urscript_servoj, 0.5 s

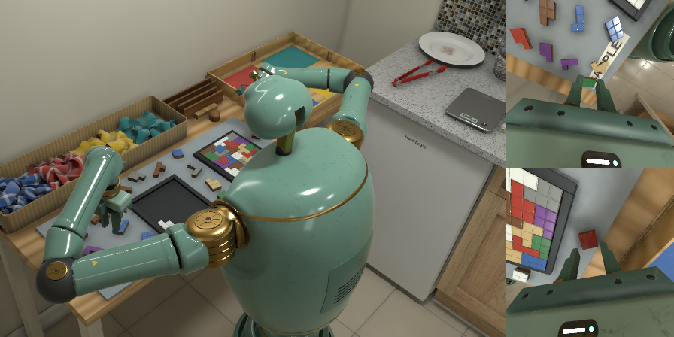R joints 104 70 -99 103 -122 97 -34, 492 -391 47, 0 0 -100, 62 -79 0, 39. L joints 93 70 -67 130 141 -128 31, 400 295 145, 0 0 -100, -96 -27 0, 24. Torso joints 226. Base. Camera -439 812 1215, 46 -59 -67, -73 -67 9
servoj([1.8102, 1.2139, -1.7336, 1.7992, -2.1222, 1.7010, -0.5951]) # right
rq_move(165) # right
servoj([1.6164, 1.2166, -1.1747, 2.2673, 2.4643, -2.2291, 0.5419]) # left
rq_move(199) # left
set_torso([0.226])
set_base([0.000, 0.000, 0.0000])

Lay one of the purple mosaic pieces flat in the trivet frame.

servoj([1.4698, 1.1979, -1.0993, 2.2189, 2.3554, -2.2085, 0.0975]) # left
set_base([0.000, 0.000, -0.0003])
